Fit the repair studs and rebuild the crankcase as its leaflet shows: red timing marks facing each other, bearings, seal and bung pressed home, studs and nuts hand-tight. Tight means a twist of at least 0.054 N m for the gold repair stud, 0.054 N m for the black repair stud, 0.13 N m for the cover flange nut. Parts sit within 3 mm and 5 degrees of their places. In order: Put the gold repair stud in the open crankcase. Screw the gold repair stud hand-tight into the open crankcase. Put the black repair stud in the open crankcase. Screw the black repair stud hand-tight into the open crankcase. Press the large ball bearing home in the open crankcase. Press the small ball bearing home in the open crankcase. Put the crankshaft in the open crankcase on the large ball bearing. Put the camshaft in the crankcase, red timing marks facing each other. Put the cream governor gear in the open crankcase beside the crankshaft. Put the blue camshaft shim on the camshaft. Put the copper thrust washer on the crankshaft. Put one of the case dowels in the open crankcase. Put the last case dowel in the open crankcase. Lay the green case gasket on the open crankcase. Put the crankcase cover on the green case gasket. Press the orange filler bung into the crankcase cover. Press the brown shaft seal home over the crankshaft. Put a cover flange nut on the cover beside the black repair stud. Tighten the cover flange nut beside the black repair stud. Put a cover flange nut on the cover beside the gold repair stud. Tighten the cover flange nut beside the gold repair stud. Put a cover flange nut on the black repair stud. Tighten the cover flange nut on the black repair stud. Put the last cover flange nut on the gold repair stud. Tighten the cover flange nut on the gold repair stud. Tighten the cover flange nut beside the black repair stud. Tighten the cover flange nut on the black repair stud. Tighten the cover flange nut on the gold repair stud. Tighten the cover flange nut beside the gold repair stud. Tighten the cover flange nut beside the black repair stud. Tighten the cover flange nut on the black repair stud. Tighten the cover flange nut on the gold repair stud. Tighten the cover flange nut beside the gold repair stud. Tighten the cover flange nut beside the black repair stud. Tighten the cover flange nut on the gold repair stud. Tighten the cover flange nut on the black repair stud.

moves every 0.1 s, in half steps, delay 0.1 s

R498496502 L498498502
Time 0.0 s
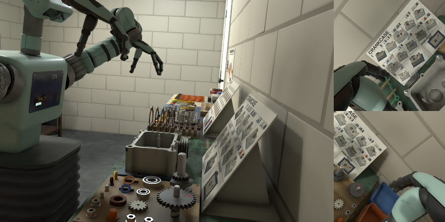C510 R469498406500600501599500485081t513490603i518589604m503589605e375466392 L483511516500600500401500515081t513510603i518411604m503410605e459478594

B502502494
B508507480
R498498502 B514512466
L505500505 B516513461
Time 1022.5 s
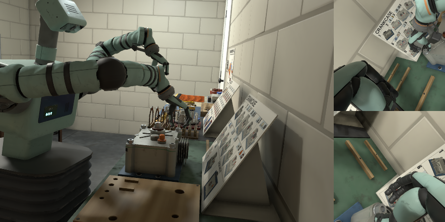C510 R515559525500600501600500510032t512519604i518566605m503560605e463511453 L494521572500600500410500544000t518463567i514460605m505463562e419495630

R494474464500478500500i500495500
R494480438500462500500i500496500
R490490418500452500500i500496500
R488496409500448500500i500501500
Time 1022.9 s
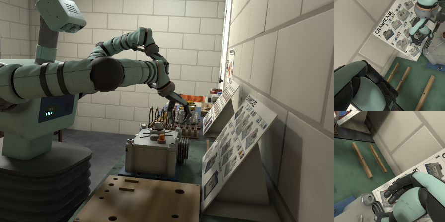C510 R514555516500600500595500530027t513520604i518561605m503559605e463510442 L494521573500600500410500545000t518463567i514460605m505463562e419495630

R488496409500446500500t501506499i500497500m500497500
R486498411500446502500t500500501i500499500m500499500
R486498411500446502500t500504500i500497500m500498500
R488498411500446502500t500497500m500501500
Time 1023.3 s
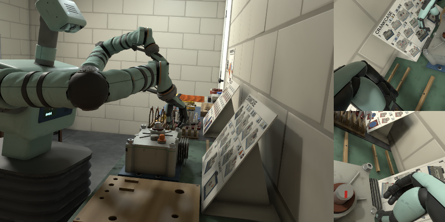C510 R512555496500600500576500565023t513523604i518559605m503557605e458518419 L494521572500600500410500544000t518463567i514460605m505463562e419495630

R488500413500446502500t500498500
R488502415500448500500
R489510431500458500500
R491518451500472502500
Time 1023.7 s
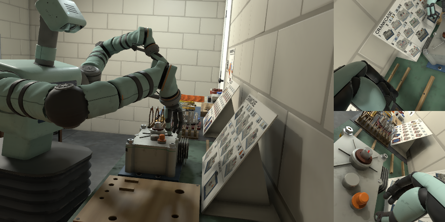C510 R509555478500600501545499589024t513521604i518558605m503558605e451526406 L494521572500600500410500544000t518463567i514460605m505463562e419495630

R494520472498486502500
R497516490
R498508498
R498502500500500500500
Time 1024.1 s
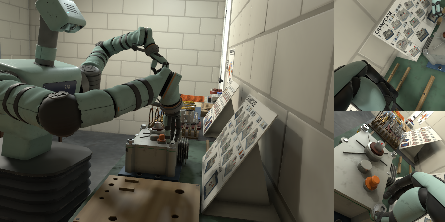C510 R509560473499600500536500593025t513521605i518558605m503558605e449530403 L494521572500600500410500544000t518463567i514460605m505463562e419495630

hold
hold
R498500498t500501500i500501500
R500506498500498500500i500499500m500499500
R500510496
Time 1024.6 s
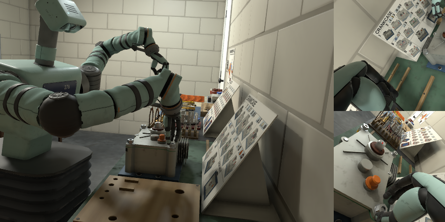C510 R509560473499600500536500593025t513521605i518558605m503558605e449530403 L494521572500600500410500544000t518463567i514460605m505463562e419495630

R498510496
R496506498
hold
hold
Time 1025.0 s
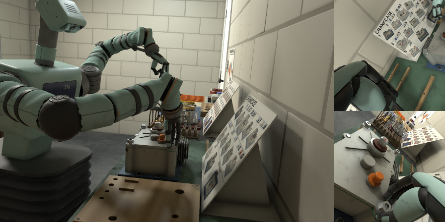C510 R509563473499600500535500594023t513522605i518557605m503557605e449532403 L494521572500600500410500544000t518463567i514460605m505463562e419495630

hold
hold
R498496500
hold
R496498500
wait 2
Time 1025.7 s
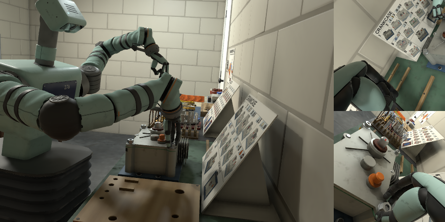C510 R509563473499600500535500594023t513522605i518557605m503557605e449532403 L494521572500600500410500544000t518463567i514460605m505463562e419495630

R498496498t500506500m500494500
Rt501513500m500487499
hold
Rt501510499m501490498
Rt501516496m501485494
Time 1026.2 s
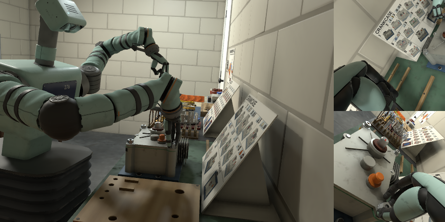C510 R509563473499600500535500594014t513527606i518557605m503551606e449532403 L494521572500600500410500544000t518463567i514460605m505463562e419495630

Rt502522493m501484494
Rt502527489m501484493
Rt502528488
Rt501529488
Rt500530486
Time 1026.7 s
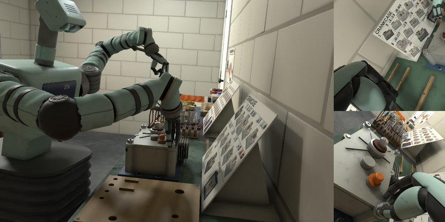C510 R509563473499600500535500594012t514530606i518557605m503552608e449532403 L494521572500600500410500544000t518463567i514460605m505463562e419495630

hold
hold
R498500504500512500500
R498500504500522500500
R498500504500526500500
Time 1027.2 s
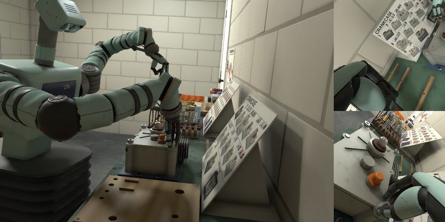C510 R509563473500600500539500592012t514530606i518557605m503552608e448532402 L494521572500600500410500544000t518463567i514460605m505463562e419495630

R500500504500526502500
R500500504500516502500
hold
hold
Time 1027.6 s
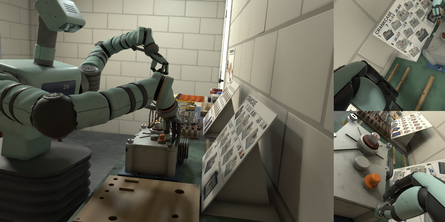C510 R508562473500600501553499585012t511530605i518557605m504553608e447530401 L494521572500600500410500544000t518463567i514460605m505463562e419495630

hold
R500500504498510500500
R500500504498520500500
R502500504500522502500
